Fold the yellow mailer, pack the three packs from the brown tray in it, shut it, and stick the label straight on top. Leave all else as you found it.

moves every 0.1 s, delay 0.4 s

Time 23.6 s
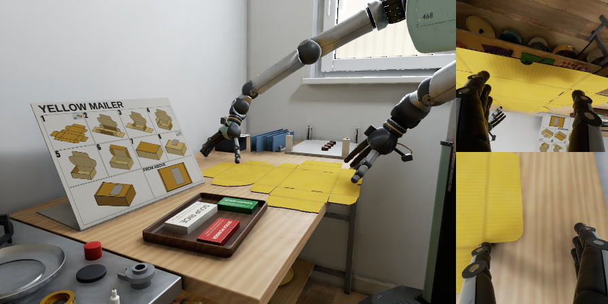C511 R494569567465582455411485543126t500424645i523574647m500574647r477574647e584465591 L595561482446581524468507405126t500576645i523426646m500426647r477426647e651467395

R515482514481508513500t500499500 L503511499500499500500
R517480513475511516500 L503513500
R516478512474511517500 L503512500
R512485508482508512500 L502511498
L500509498
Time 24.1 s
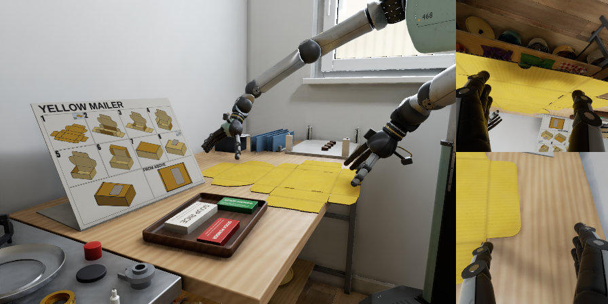C511 R496563572454571447415483550126t500426645i523574647m500574647r477574647e593464609 L595565481446581523469507405126t500576645i523426646m500426647r477426647e651469396

R501498499 L500508498
R501500499499500501500 L501507499
L502507500499500501500
R502498499 L503507500i500503502
R498498491 L503505499
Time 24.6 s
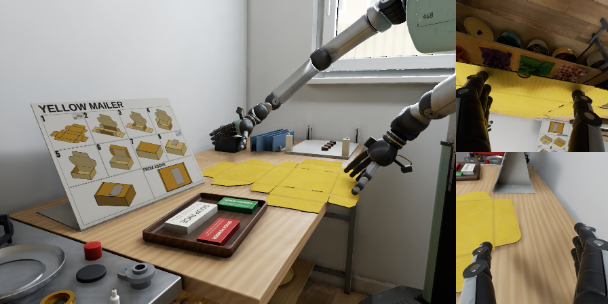C511 R500557575438548438424484564126t500425645i523574647m500574647r477574647e605470619 L595570482446581524469507405126t500576645i523424646m500426647r477426647e652471397

R492498479 Li500504502
R489499471
R488498472
R493494482 L500498499i500504502
R499488493e495492502 L500494499i500505502e496496500
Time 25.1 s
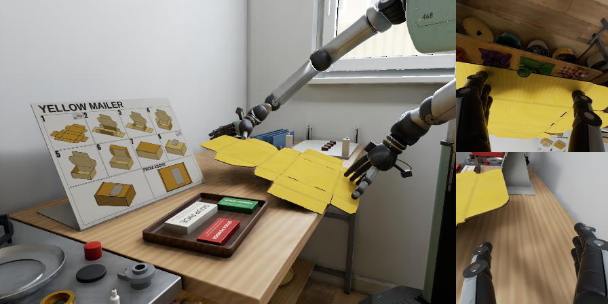C511 R498557571438547437424485564126t500425645i523574647m500574647r477574647e604472616 L596572482446581524469507405126t500576645i523424646m500426647r477426647e652473398

R502489500 L500491500e496495499
L501491500i500505502e498496498
L501491500e499496498
L500491500i500499499
L495488502503500507500i500497499
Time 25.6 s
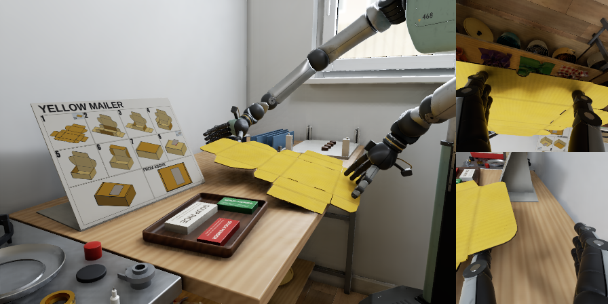C511 R494554563438547438425484564126t500425645i523574647m500574647r477574647e600470614 L595570482446581523469507405126t500576645i523427647m500426647r477426647e651471398

L489484506507500515500
Rt500500499 L484488509509501519500i500498499e511516503
L478495510509501520500e513526511
Rt500499499 L476500511509501520500
L475501511509501520500
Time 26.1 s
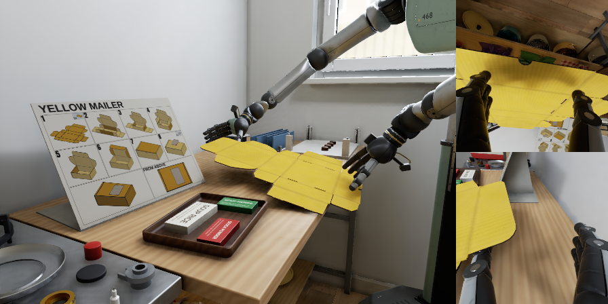C511 R494554563438547438425484564126t500425645i523574647m500574647r477574647e600470614 L593564483438574527469508405126t500576645i523426647m500426647r477426647e652471397

L482506509506500514500
Rt500499500 L491513505
L497511502501500502500
hold
hold
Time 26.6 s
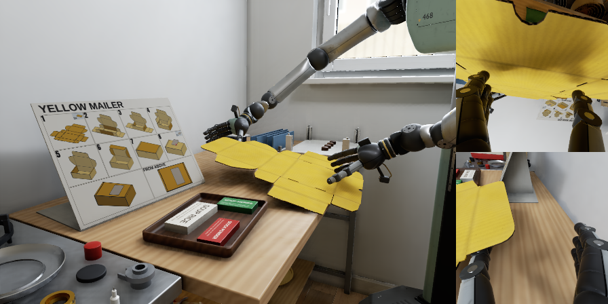C511 R494554563438547438425484564126t500424645i523574647m500574647r477574647e600470614 L580564489419546537464511407126t500576645i523426647m500426647r477426647e656483405

Li500502501
hold
hold
L502503500
Rt500500501 L502508500i500503501
L502510500
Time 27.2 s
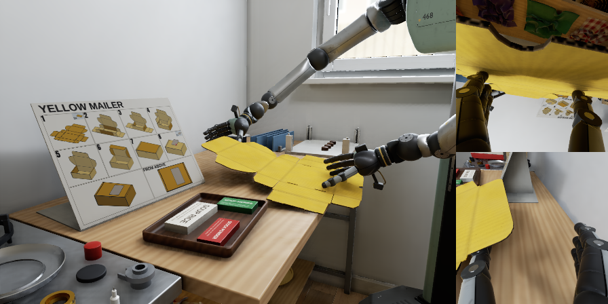C511 R494554563438547438425484564126t500424645i523574647m500574647r477574647e600470614 L579566489418544537464512407126t500576645i523425646m500426647r477426647e656485408

Rt500501501 L502508500
Rt500502501 L502508500
Rt500502500 L502509500i500504502
L502509500
Rt500501499 L502509500497500500500
L502510500i500505502
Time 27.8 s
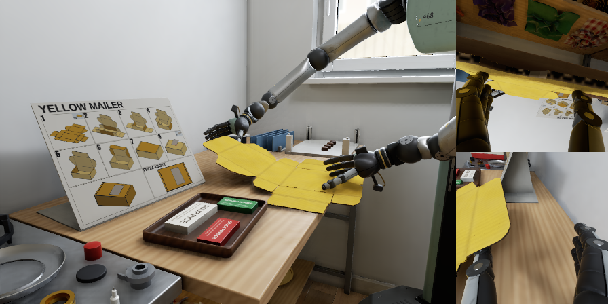C511 R495554563438547438425484564126t500423645i523574647m500574647r477574647e600470614 L578568489418543538464513408126t500576645i523425646m500426647r477426647e657486409

hold
Rt500497499 Li500506502
hold
Rt500497499
R504495498497502497500t500497499 Li500507503
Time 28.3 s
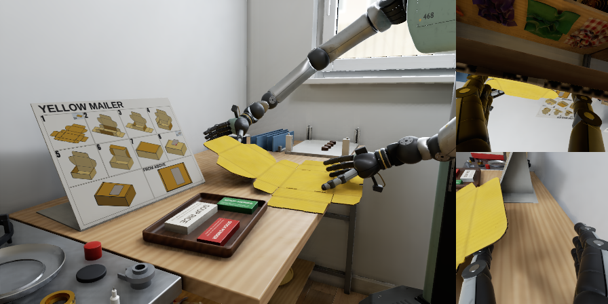C511 R495554563437547438425484564126t500426645i523574647m500574647r477574647e600470614 L578568489418542538464513408126t500576645i523424646m500426647r477426647e657487409

R512484495491506490500
R520480491487507486500
R524490487487503485500 Li500508503
R526506484488497485500t500499499e506506502
R526517482490493486500e505516492
R527522480493490488500e501518486
R527519477498487494500 Li500508504
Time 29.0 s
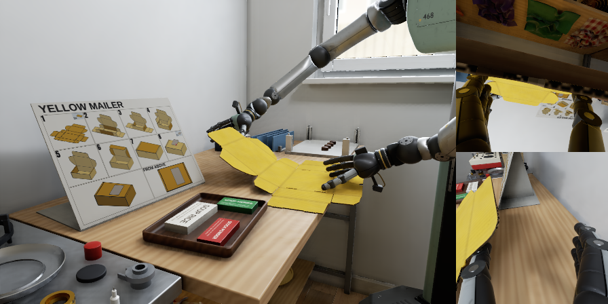C511 R501548561440547436429504570126t500424645i523574647m500574647r477574647e604467621 L578568489418542538464513408126t500576645i523424646m500426647r477426647e657487409

R528515473502485499500 Li500509504
R528511472506484503500t500499500 Lt500499500
R531508472508485504500
R534503476510489505500
R535497479512493506500 Li500510503
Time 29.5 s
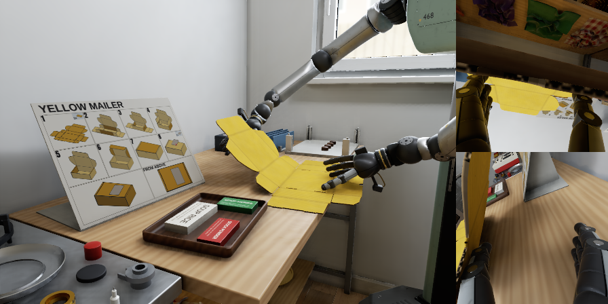C511 R515558549461549422421526555126t500424644i523574647m500574647r477574647e604473616 L578568489418542538464513408126t500576645i523425646m500426647r477426647e657487409

R531491484515496505500
R528487487516498504500
R525488488513499503500t500496498
R525493488508500502500t500495498 Li500511504
R526499488t500494497 Lt500498501
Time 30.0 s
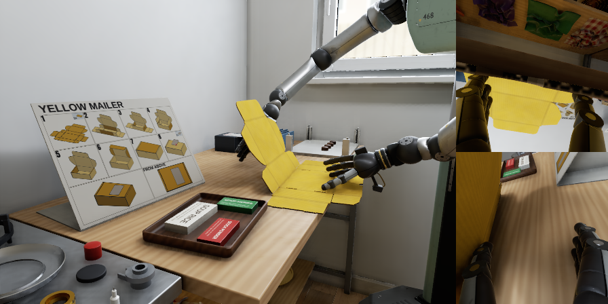C511 R532560537473560425409510541126t500426646i523574647m500574647r477574647e606468622 L578568489418542538464513408126t500576644i523425646m500426647r477426647e657487409

R524505489501500500500t500493497e503500502
R524509489500500499500
R520510491t500492497 Li500512504
R511507495t500493497
Rt500494497 Lt500498501
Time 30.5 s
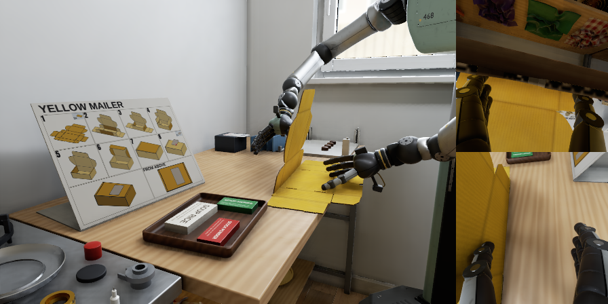C511 R545556531471571435409499541126t500428646i523574647m500574647r477574647e608464626 L578568489418542538464513408126t500576644i523425646m500426647r477426647e657487409

R502501499
Lt500497501i500512504
hold
Lt500497502i500513504
hold
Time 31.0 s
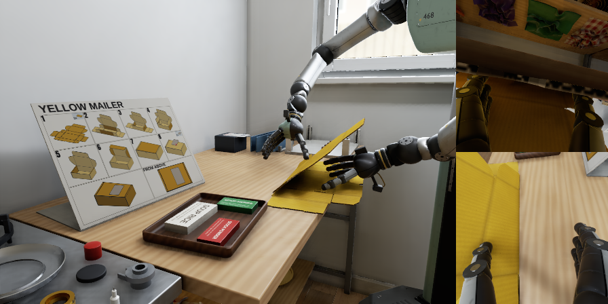C511 R551559528471571435409500541126t500425645i523574647m500574647r477574647e609465626 L578568489418542538464513408126t500576644i523425646m500426647r477426647e657487409

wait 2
R491495504 Lt500496501i500513505
R479489509
R471490513 Li500514505
R470496514
R470503513t500499500
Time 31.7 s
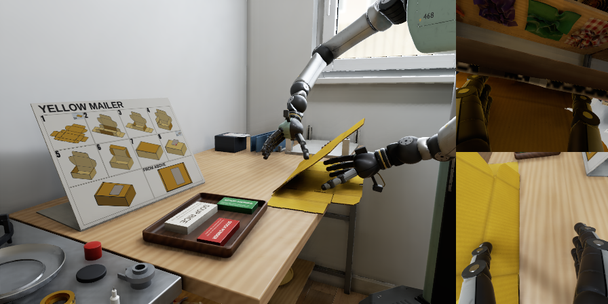C511 R550559528472571435409501541126t500423644i523574647m500574647r477574647e608465626 L578568489418542538464513408126t500576645i523425646m500426647r477426647e657487409

R474508515t500501500 Li500515505
R492508530t500504502
R512505545t500505502
R522504553 Li500516505
R524504553
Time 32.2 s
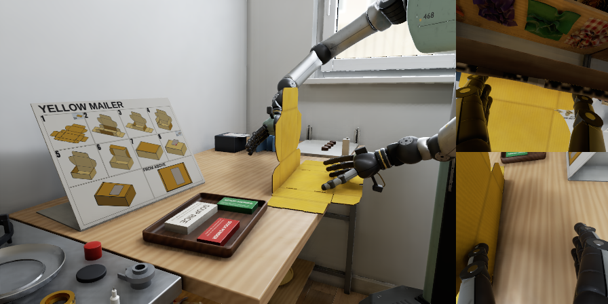C511 R535558536472571435409501541126t500419643i523574647m500574647r477574647e605465623 L578568489418542538464513408126t500576645i523425646m500426647r477426647e657487409

R528503547501500500500
R535503539502500499500 Li500516505
R544502516504500498500
R552502494505500498500
R554502484505500498500
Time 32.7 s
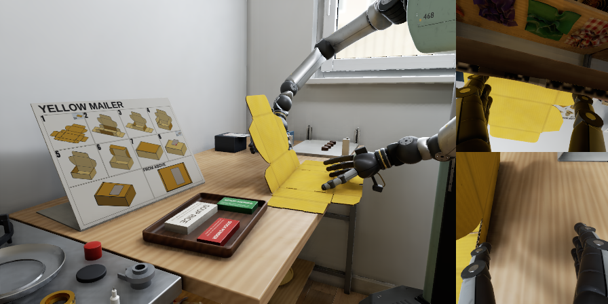C511 R546560562471571436409500541126t500424645i523574647m500574647r477574647e615455635 L578568490418542538464513408126t500576645i523425646m500426647r477426647e657487409

R553504482507500497500 Lt500495502
R543506482512498494500e497499499
R531509480517497492500e489509492 Li500517505
R515516474520498491500
R508521469520497491500 L502511499
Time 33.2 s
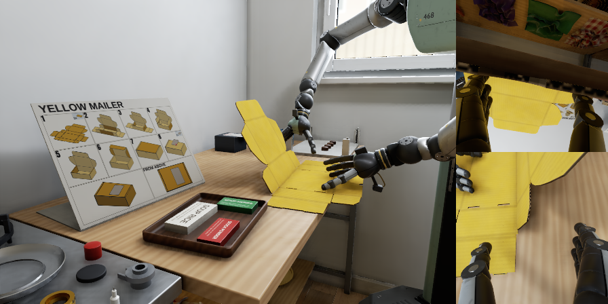C511 R573562562474578443409499541126t500424645i523574647m500574647r477574647e621447642 L578568489418542538464513408126t500576645i523425646m500426647r477426647e657487409

R511508477514494495500
R519492487507490498500
R523487491505487499500 Lt500495503
R522488493505484499500i500498501 L502510500
R516491494506480498500 Li500517505
